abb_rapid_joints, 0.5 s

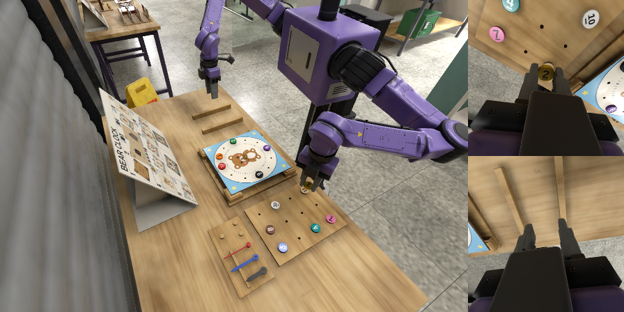R joints 130 27 48 109 99 74 -149, 458 -107 134, 0 0 -100, 17 -99 0, 40. L joints 126 121 56 137 -59 -127 101, 297 423 88, 0 1 -100, 58 -81 0, 26. Torso joints 730. Base. Camera 636 738 646, -21 -65 -73, -95 32 -2
T_ROB_R: MoveAbsJ [130.1,27.5,48.2,109.0,99.4,73.8,-149.2], vmax, fine, tool0;
T_ROB_R: g_MoveTo 40.0;
T_ROB_L: MoveAbsJ [126.1,120.6,56.0,136.8,-58.9,-126.7,100.7], vmax, fine, tool0;
T_ROB_L: g_MoveTo 26.5;
Set_torso [729.8];
Set_base [0.0,0.0,0.0];

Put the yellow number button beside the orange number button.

T_ROB_R: MoveAbsJ [130.1,27.5,48.2,109.0,99.4,73.8,-149.3], vmax, fine, tool0;
T_ROB_L: MoveAbsJ [129.3,82.2,44.8,132.1,-60.4,-98.8,103.0], vmax, fine, tool0;
T_ROB_L: g_MoveTo 16.8;
Set_base [0.2,-0.1,0.0];
